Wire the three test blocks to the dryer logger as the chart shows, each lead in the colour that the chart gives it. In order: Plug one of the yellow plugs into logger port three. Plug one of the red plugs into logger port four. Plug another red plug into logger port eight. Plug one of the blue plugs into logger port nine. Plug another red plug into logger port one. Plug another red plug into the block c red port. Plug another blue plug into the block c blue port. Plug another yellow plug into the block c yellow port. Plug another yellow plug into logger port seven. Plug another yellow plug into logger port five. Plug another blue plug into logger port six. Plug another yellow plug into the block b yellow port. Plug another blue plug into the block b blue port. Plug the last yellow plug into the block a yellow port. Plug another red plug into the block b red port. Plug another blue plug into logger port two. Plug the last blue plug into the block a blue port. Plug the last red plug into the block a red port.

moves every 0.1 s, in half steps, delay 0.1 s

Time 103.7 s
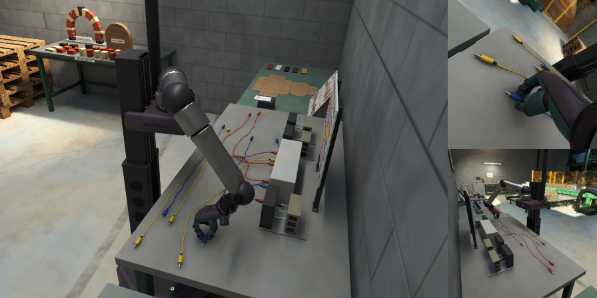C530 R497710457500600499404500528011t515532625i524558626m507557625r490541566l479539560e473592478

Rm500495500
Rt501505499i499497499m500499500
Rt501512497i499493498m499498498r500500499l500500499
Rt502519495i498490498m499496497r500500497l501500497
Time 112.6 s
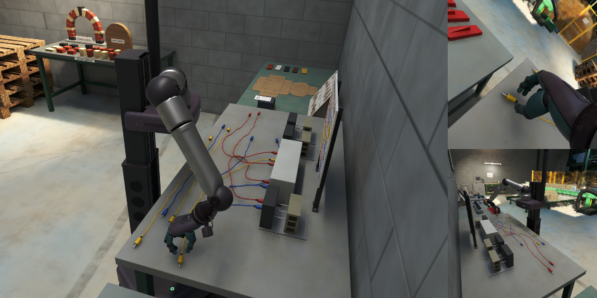C530 R478703435499600500400499503025t515527624i524566625m507567625r490540566l478539560e462587478

R498512499501498498500
R496526499499494497500
R496534501
R497532501
R499524502
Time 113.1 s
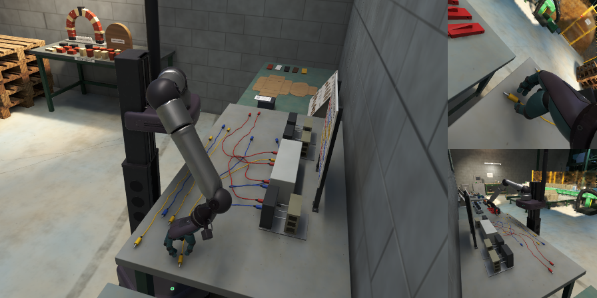C530 R478707434500600500400500501025t515527624i524566625m507567625r490540566l478539560e462590477

R499518502
hold
hold
hold
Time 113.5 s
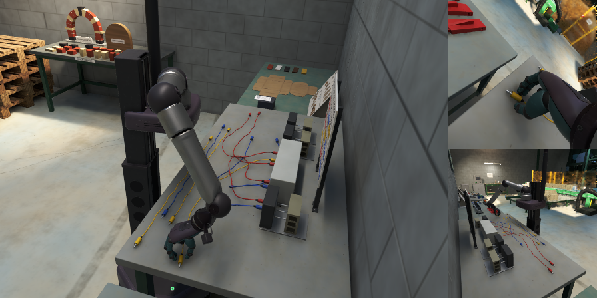C530 R478710434500600500400500501025t514527624i524566625m507567625r490540566l478539560e463592477

Rt501505500i500495500m500495500
hold
Ri500494500m500495500
Rt500504500i500494500m500495500
Rt500504500i500494500m500495500
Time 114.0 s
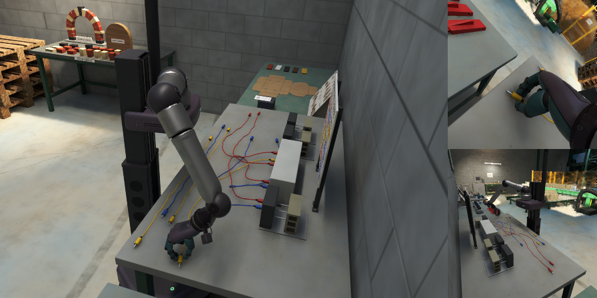C530 R478710434500600500400500501015t515532624i524561626m507562625r490540566l478539560e463592477

Ri500494500m500495500
Rt500499500i499499499m500495500
Rm500495500
Rt501506498i499495498m499499499l500500499
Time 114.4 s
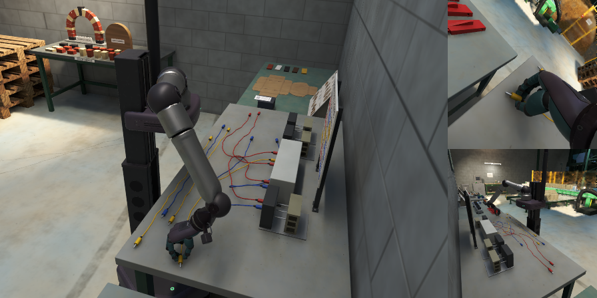C530 R478710434500600500400500501011t515532625i524559626m507556626r490540566l478539560e463592477

Rt501514496i499491498m499497498r500501498l501500498
Rt502520493i498489497m499495496r500500497l501500497
Rm500493497r500500497
R501498503t503518494i498489496m500493496r500500497l501500497
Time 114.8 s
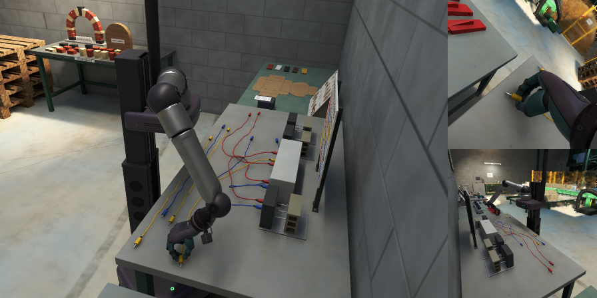C530 R478710434500600500400500501008t514534624i524557626m506556625r490540564l479539558e463592477

R501490503r500500497
R501480503r500500497l501500498
R499466502m499493497r500500497l500500498
R501456504500496500500
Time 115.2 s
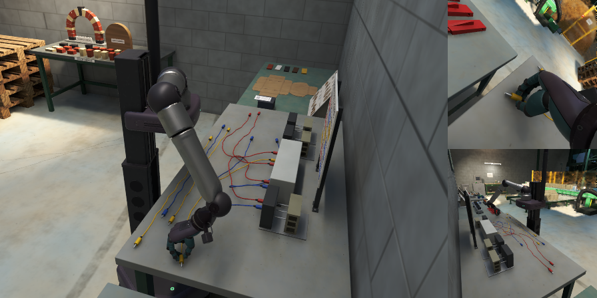C530 R478708434500600500400500500008t514534624i525557626m507556625r490540560l480539555e462590477

R503446510500490500500r500501497l500500498
R515442524500480500500
R527442543500468500500
R545452566500452500500r499501499l500501499
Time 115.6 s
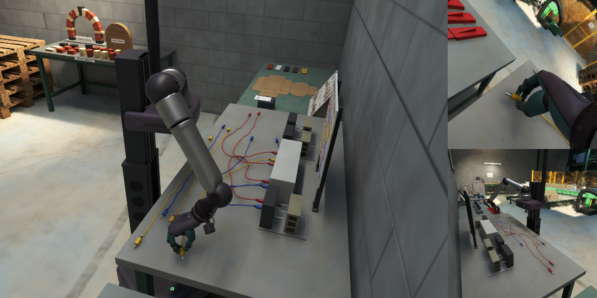C530 R479700436500600500400500495008t514534624i525557626m506556625r491541558l479539553e462584479

R559466586500436500500e520434528
R570482598502424501500e529444527
R572494603502418501500r500501499l500501499e536456525
R574502604500414500500e543466523
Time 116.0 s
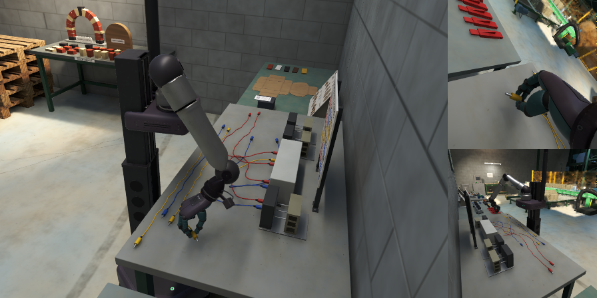C530 R488694448500600500407500462008t514534624i525557626m506556625r490541557l479540552e465572484

R573506606500414500500
R575508608501414498500
R576508611501416498500
R573508608501426498500e552498514
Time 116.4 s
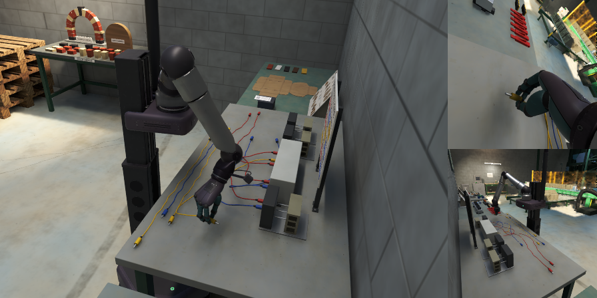C530 R503695468500600500443500418008t514534624i525557626m506556625r490542556l478541551e475566488

R567506599500438500500e551506511
R556504583500456500500
R544504564500474500500
R528502541
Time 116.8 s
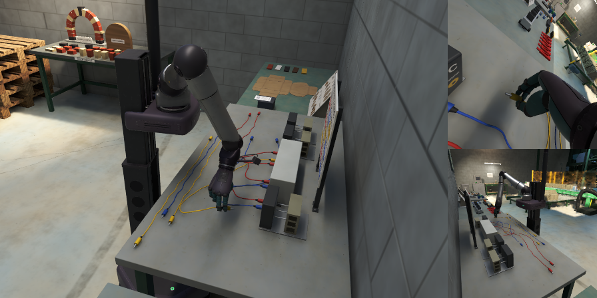C530 R513696483500600500473500404008t514534624i525557626m506556625r490542556l478541551e482567490

hold
R503500510501498498500
hold
hold
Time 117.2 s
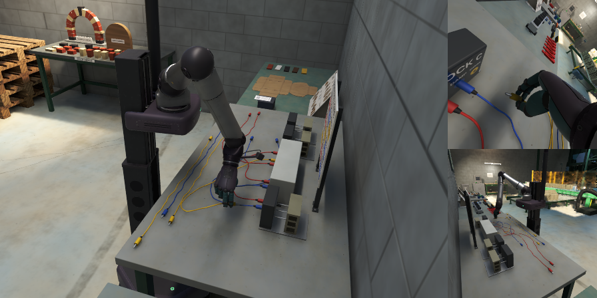C530 R517697488500600500478500402008t514534624i525557626m506556625r490542556l478541551e485568491

hold
hold
hold
R517506493500512500500
R538512488499522502500
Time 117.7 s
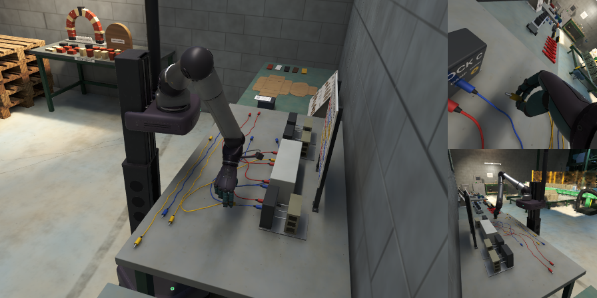C530 R517697488500600500476500403008t514534624i525557626m506556625r490542556l478541551e486569491

R562518481499528502500
R573518479499530502500e543544498
R571514478500524500500
R563508482500516500500
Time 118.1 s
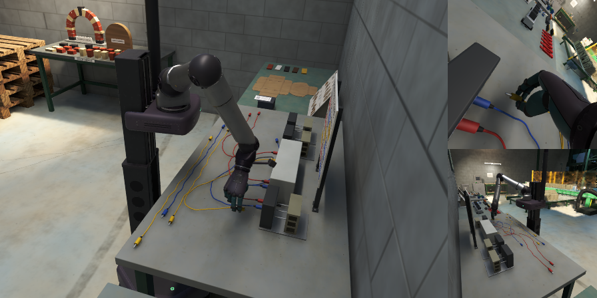C530 R527700485500600500462500407008t514534624i525557626m506556625r490542556l478541551e491573491

R547502487
R535500491
R527500495
R520500496
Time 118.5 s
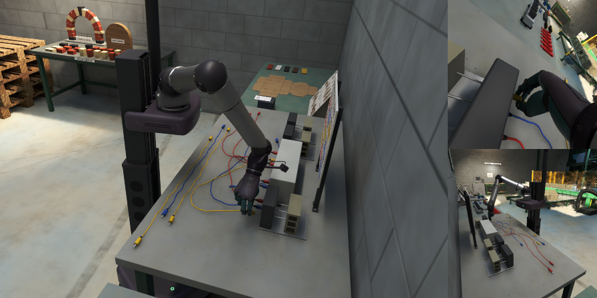C530 R536701482499600500458500409008t514534624i525557626m506556625r490542556l478541551e496578491

R514498496
hold
hold
hold
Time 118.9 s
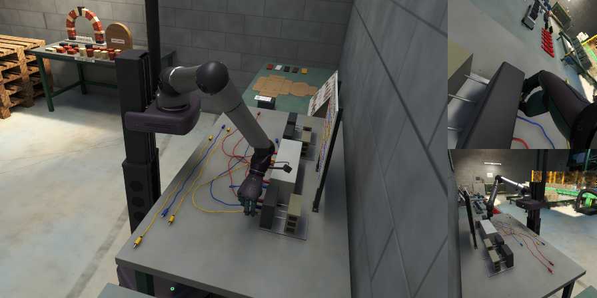C530 R538701481499600500458500409008t514534624i525557626m506556625r490542556l478541551e497579491

R504498499t503519494m499492496r500501500l500501500
R511498499t503520493i497489496
R515498499
R520496498t504520493m500491496
R522496499
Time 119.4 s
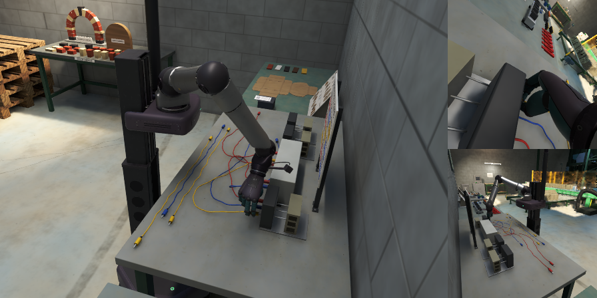C530 R539701481499600500458500409008t513534624i524557626m506556625r490543556l478542551e498579491

R521496501
R525494500
R527494501
R525496500
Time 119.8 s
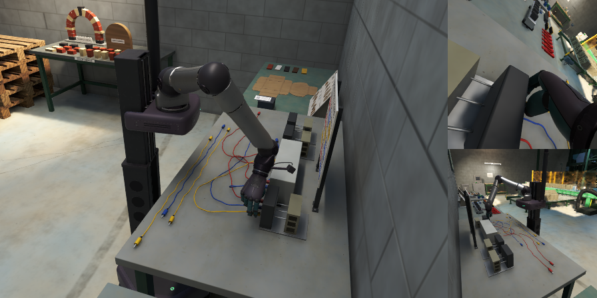C530 R541700481499600500457500410008t511535624i524557626m506557625r490543556l478542551e499580492

hold
hold
hold
R503500503t503510497i499494498m500495498
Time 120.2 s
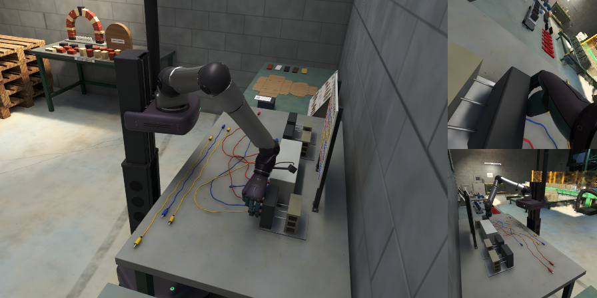C530 R542700481499600500457500410007t511535624i524558626m506557626r490543556l478542551e499580492

R492502504t501500500i500499500m500499500
R490504505t500498500i500502500m500502500
R490500505t499496500i500504500m500504500
R485490507t500492500i500509499m500509499r500499502l500499501
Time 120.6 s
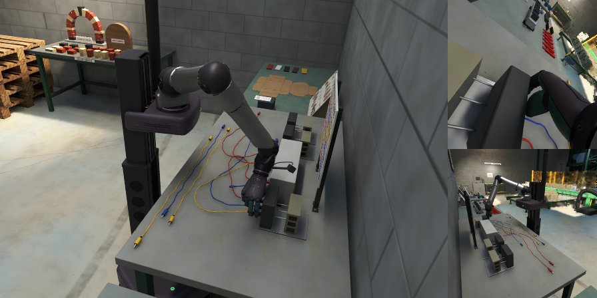C530 R541700481500600500458500409012t511533624i525561626m506560626r490543556l478542551e499579492

R472476507t502493500i500509498m500509499r500498504l500500503e478478497
R445456511500504500500t503496500i499505499m500505499r500499503l500499504e459458496
R416446511500510500500i499501500m500501500r500499506l501497504
R385450509500530500500t502500500l501498505
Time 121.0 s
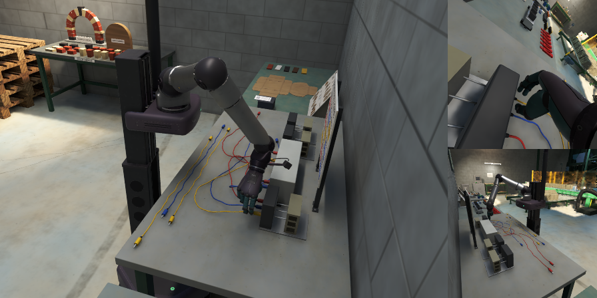C530 R534695482500600500456500410026t514527624i524568625m506567625r490541560l478540555e493573492

R363462505500550500500i500498500r500499505
R354476500500570500500i500499500r500500502e425468489
R353488498500580500500r500500502l500500502e423482484
R358496495500586500500e424490482
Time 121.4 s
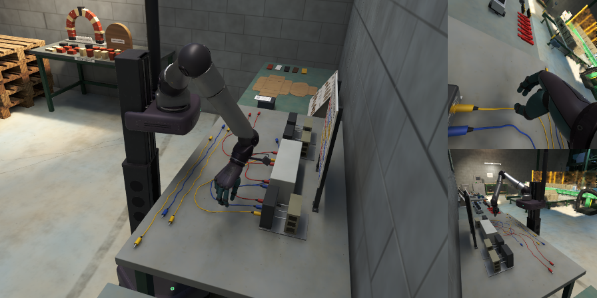C530 R510690483501600500428500431025t515527624i524567625m506567625r490540565l478539559e480566490

R362500495501588503500e421494483
R364500495501590503500e416496486
R364504495501590503500
R366510496500584500500
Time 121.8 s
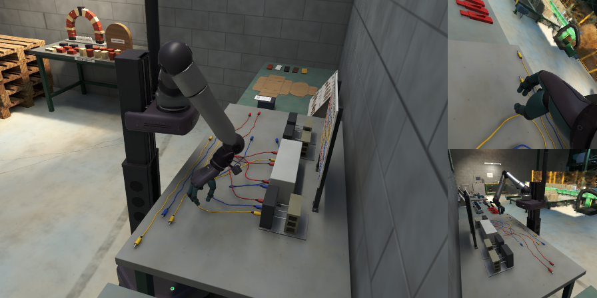C530 R487690481500600500403500477025t515527624i524567625m506567625r490540566l478539560e466564488

R372522496500574500500
R393538497500558500500
R420554498500542500500
R454558499500524500500
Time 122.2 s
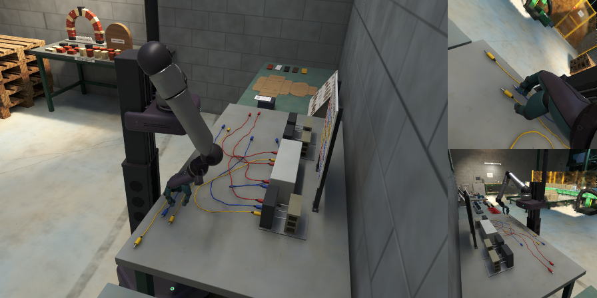C530 R469694480500600500401500512025t515527624i524567625m506567625r490540566l478539560e456565487

R478550501
R493532502
R499516502
hold
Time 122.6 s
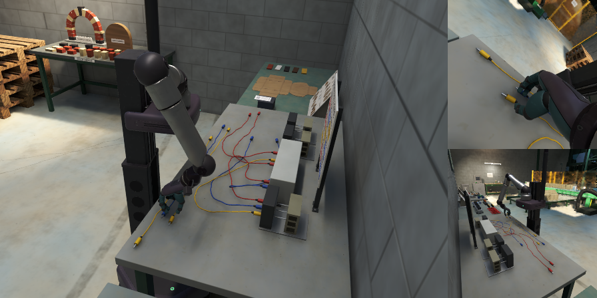C530 R465702480500600500402500519025t515527624i524567625m506567625r490540566l478539560e454573483

hold
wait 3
R499512502e498516493
R499526504
R497536503
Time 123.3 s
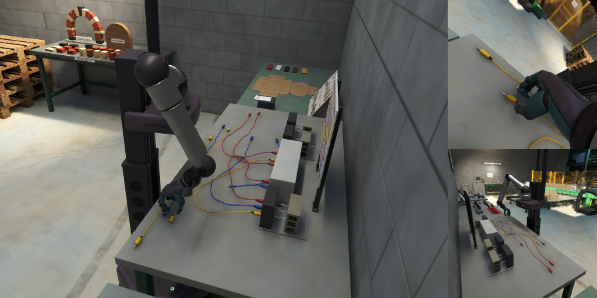C530 R465704480500600500402500519025t515527624i524567625m506567625r490540566l478539560e454575482

R497534501
R499526502
R501518503
hold
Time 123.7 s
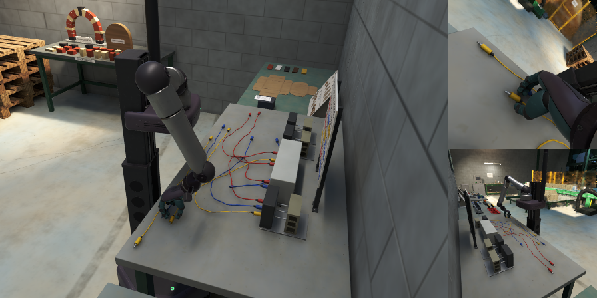C530 R465709480500600500402500519025t515527624i524567625m506566625r490540566l478539560e455579480

hold
hold
Rm500501501
R499504502i500499500
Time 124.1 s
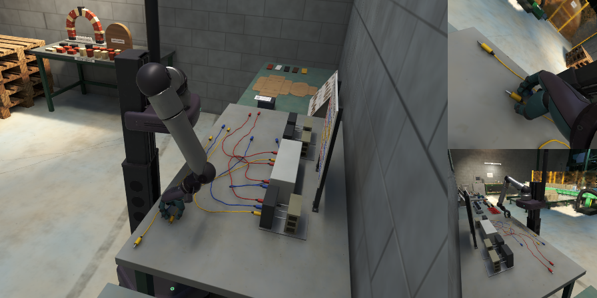C530 R465709480499600500402499519025t515527624i524567625m506565624r490540566l478539560e455579480

R499498502t501506499i500497499m500499500r500500499l501500499
R497494503t501513497i499493498m500496498r500500497l501500497
R488494504t502519494i499491497m500492497
R484496505t501515495i499492498r500500497l501500497
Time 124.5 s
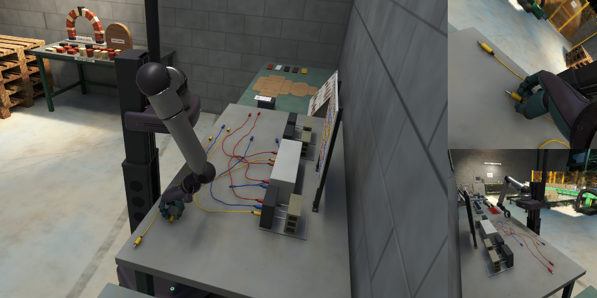C530 R465709480500600500402499519013t516535622i523562624m506563623r490540564l479539558e454578481

R484502505t501507498m500496499r500500497l501500497
R488506504t499496502i500498500m500501501
R492510504t499491504i500500501m500503503r500500497l500501498
R497510503t499493503i500502501m500503502r499501499
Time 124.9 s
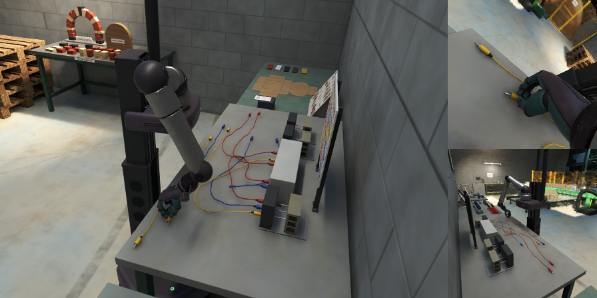C530 R462709481500600500402500519003t516541620i523558623m506558622r491540561l480539555e453578481

Rt500495502
Rt500493502i501505501m500505502r500500505l500499504
Rt500493502m500508503r500500504l500500504
R499508504500500500500m500509504r500500504l500500503
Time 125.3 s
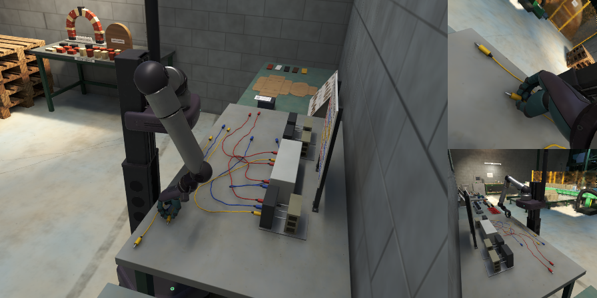C530 R462709481500600500402500519012t515533623i523562625m506557622r490540562l479539556e454578481

Rt500498501m501510505r500500502l500500502
Rm501511505r500500502
R499500502500500500500m501512505
Rm500513505r500500501l500500501
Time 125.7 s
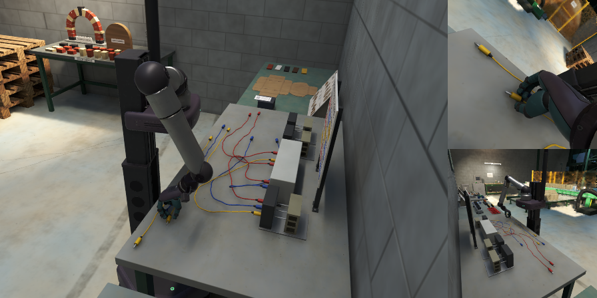C530 R462709481499600500402499519018t515529625i524563625m506559623r490541565l479539559e454578481

Rm500513504
Rm500501500
Rm500499499
Rm500497499
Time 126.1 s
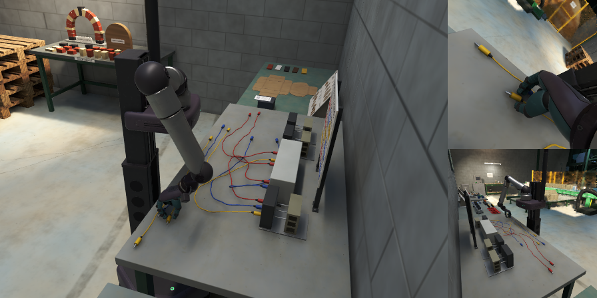C530 R462709481499600501402499519022t515529625i524563625m506569627r490541566l478539560e454578481

Rm500497499
hold
Rm500498499
hold
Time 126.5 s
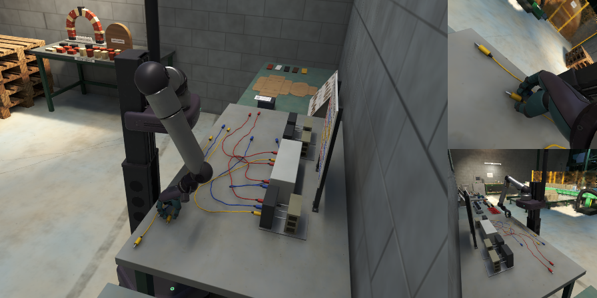C530 R462709481499600500402499519021t515529625i524563625m506565626r490541566l478539560e454578481

Rm500499500
hold
hold
hold
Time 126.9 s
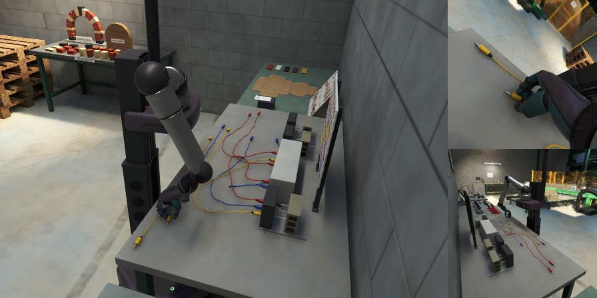C530 R462709481499600500402499519020t515529625i524563625m506564625r490541566l478539560e454578481

hold
R504498501498492499500
R508498501499486497500
R510500501
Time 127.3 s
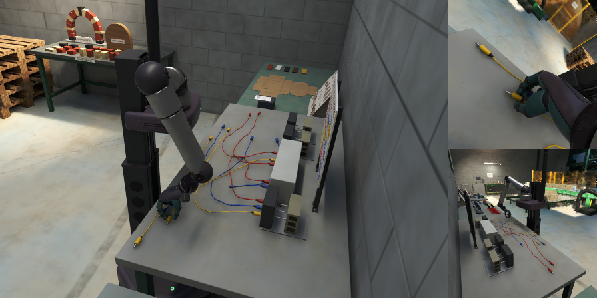C530 R463709480500600500401500515020t515529625i524563625m506564626r490541566l478539560e455578481

R510502501
R508506503
R506506502
hold
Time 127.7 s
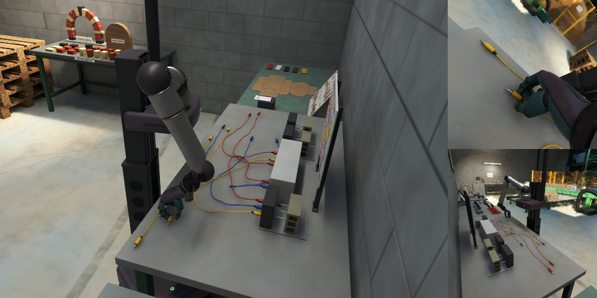C530 R464710481500600500401500513020t515529625i524564625m506564626r490541566l478539560e456579480

R499502502
R499502502
hold
hold
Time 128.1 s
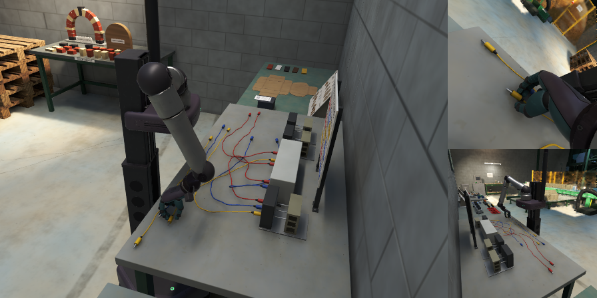C530 R464710480500600500401500513020t515530625i524564625m506564626r490541566l478539560e456579480

Rt500506500i500496501m500494500
hold
Rt500507500i500495500m500494500
Rt500507499i500492499m500494499
Rt500502499i499497499m500494500
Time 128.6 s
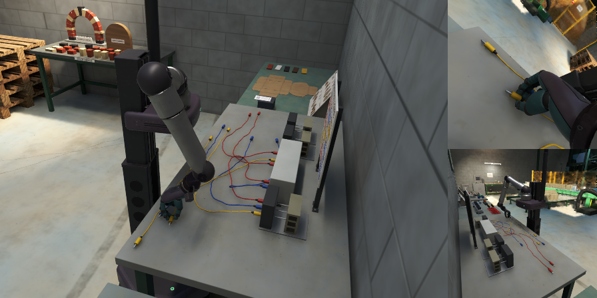C530 R464710480500600500401500513011t514534625i525560626m507557626r490541566l478539560e456578480

Rt501504499i499497499m500499499
Rt501511497i498496498m499497498r500500499l501500499
Rt502518494i498491497m499494496r500500497l501500497
Rt502522493i498489497m499491496
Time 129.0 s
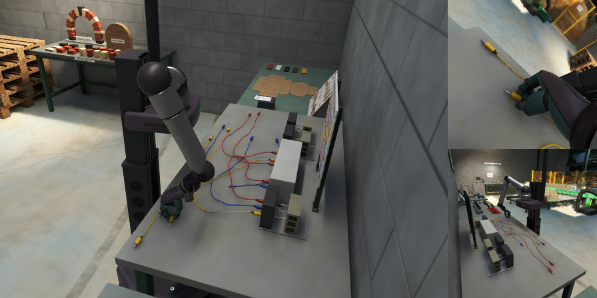C530 R465710480500600500401500513009t514534625i524559626m506556625r490541565l479539559e456578480

Rr500500497
R499498502r500500497l501500498
R499492502i498490496l501500498
R499480502i498489496r500500497l500500498
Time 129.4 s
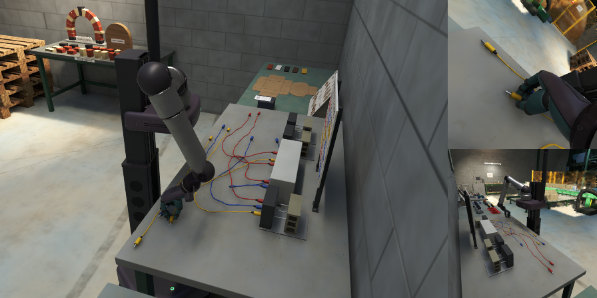C530 R464709480500600500401500513008t514535625i524559626m506556625r490540561l479539556e456578481

R499468502r500500497l500500498
R502456505500496500500
R507444511500490500500r500501497l500501498
R524438527500482500500
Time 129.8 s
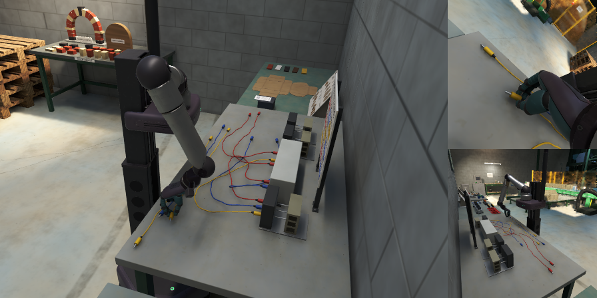C530 R465703481500600500401500511008t514535625i524558626m506556625r490540558l479540553e455572483

R547438548500472500500
R573452572500458500500r499501499l500501499e558464522
R597470593500444500500e588486515
R610486606500430500500e617506515
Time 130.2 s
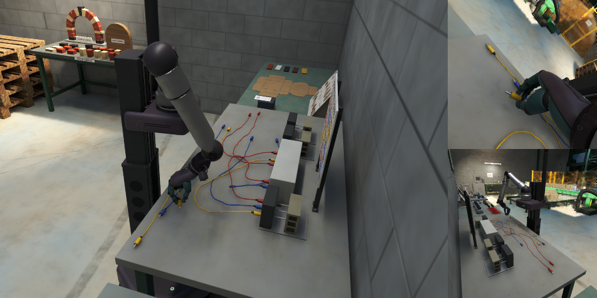C530 R476694491500600500401500488008t514535625i524558626m506556625r490542557l478541552e464565487

R617498614500422500500r500501499l500501499e638522516
R618504617500416500500e650532526
R618506617500414500500e654538538
R618506617500414500500e652540555
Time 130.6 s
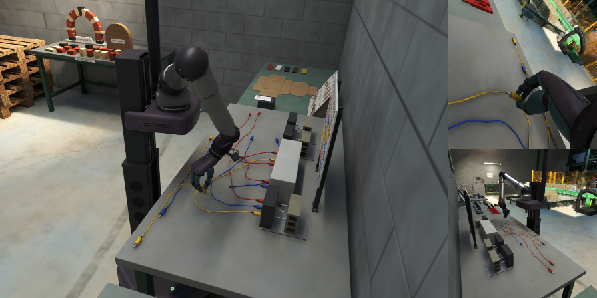C530 R496694510500600500418500443008t514535625i524558626m506556625r490542556l478542551e488570491

R618506617501414498500e645540569
R618508617501418498500e634538578
R616508616501426498500e621536584
R609506607501436498500e601532581
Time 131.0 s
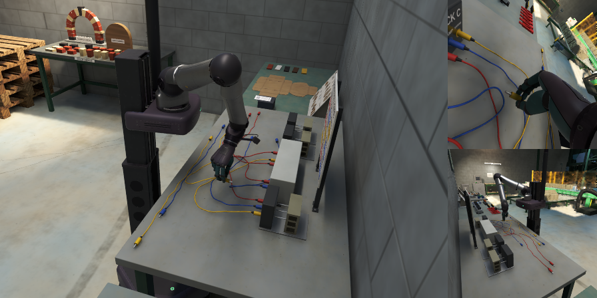C530 R517696530500600500454500411008t514535625i524558626m506556625r490542556l478542551e512576504

R598504597501450498500e581528577
R577504577500466500500e559522561
R556502558500480500500e541518546
R534502535
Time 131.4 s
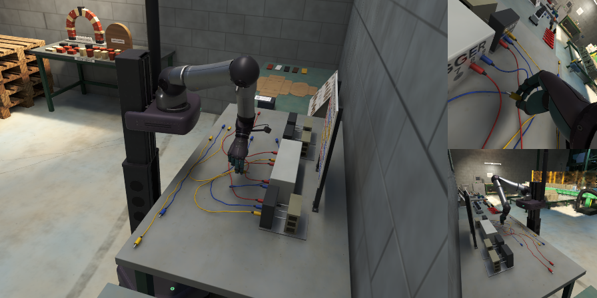C530 R532696545500600500476500403008t514535625i524558626m506556625r490542556l478542551e524580515

R517500519501496498500
hold
hold
hold
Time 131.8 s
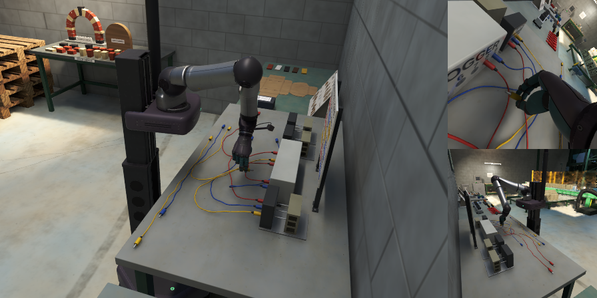C530 R534697547500600500478500402008t514535625i524558626m506556625r490542556l478542551e525581517

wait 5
R499500497
hold
hold
hold
R515504494500506500500
R534512488500512500500
